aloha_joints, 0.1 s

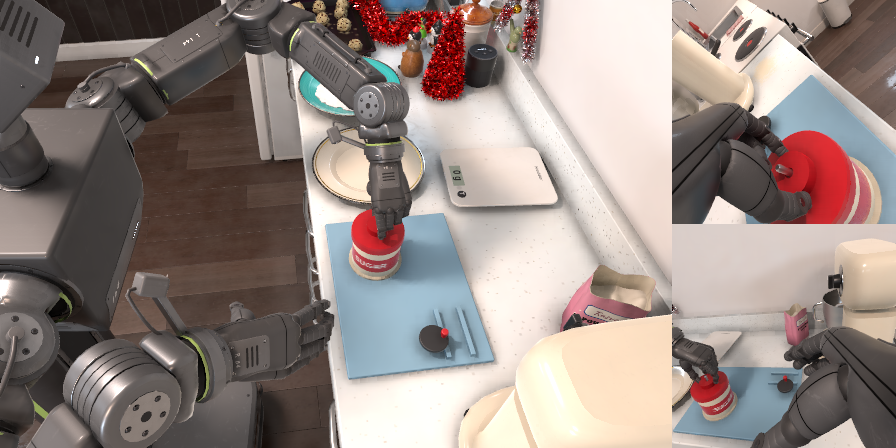R joints 50 87 -16 140 -80 55 -101, 381 -175 285, 6 76 -65, 100 -5 4, 81, tips 13 -10 103, 18 89 104, 3 90 105, -11 90 102, -24 88 86. L joints 108 42 -109 95 127 -52 -42, 519 93 112, 0 0 -100, -14 99 0, 21, tips 12 -15 104, 13 -62 105, 6 -36 61, -8 -34 55, -18 -33 49. Torso joints 706. Base. Camera 439 -471 784, 1 64 -77, 100 -1 0
[1.881, 0.733, -1.903, 1.656, 2.212, -0.907, -0.738, 0.27, 0.012, -0.015, 0.104, 0.013, -0.062, 0.105, 0.006, -0.036, 0.061, -0.008, -0.034, 0.055, -0.018, -0.033, 0.049, 0.878, 1.524, -0.279, 2.443, -1.397, 0.954, -1.770, 1.00, 0.013, -0.010, 0.103, 0.018, 0.089, 0.104, 0.003, 0.090, 0.105, -0.011, 0.090, 0.102, -0.024, 0.088, 0.086, 0.706, 0.000, 0.000, 0.000]

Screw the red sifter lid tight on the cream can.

[1.848, 0.725, -1.893, 1.635, 2.218, -0.918, -0.791, 0.07, 0.015, -0.040, 0.097, 0.016, -0.037, 0.097, 0.006, -0.036, 0.058, -0.008, -0.034, 0.052, -0.018, -0.033, 0.048, 0.881, 1.512, -0.281, 2.439, -1.404, 0.964, -1.769, 1.00, 0.013, -0.010, 0.103, 0.018, 0.089, 0.104, 0.003, 0.089, 0.105, -0.011, 0.090, 0.102, -0.024, 0.088, 0.086, 0.706, 0.000, 0.000, 0.000]
